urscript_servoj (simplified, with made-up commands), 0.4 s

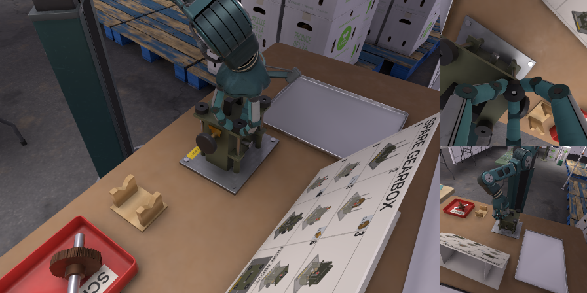R joints 75 39 47 35 -106 62, 256 -430 160, 0 0 -100, -68 -73 0, 19, tips 0 -17 151, 16 9 152, -16 9 151. Torso joints 817. Base. Camera 120 -893 571, 14 69 -70, 98 -19 1
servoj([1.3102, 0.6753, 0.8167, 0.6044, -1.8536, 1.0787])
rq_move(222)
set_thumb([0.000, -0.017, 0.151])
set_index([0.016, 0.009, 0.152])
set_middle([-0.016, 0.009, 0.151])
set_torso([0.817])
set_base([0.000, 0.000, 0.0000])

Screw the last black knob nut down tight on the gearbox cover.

servoj([1.3120, 0.6619, 0.8440, 0.6215, -1.8348, 1.1319])
rq_move(250)
set_thumb([0.000, -0.005, 0.145])
set_index([-0.004, -0.004, 0.140])
set_middle([0.001, -0.001, 0.141])
set_base([0.000, 0.000, 0.0005])
